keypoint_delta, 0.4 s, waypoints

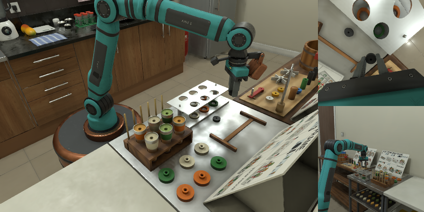R 274 479 781, 0 100 0, -11 0 99, 29. Camera 570, -3 56 83, 100 5 0

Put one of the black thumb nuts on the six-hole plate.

R487482523510499534491499467
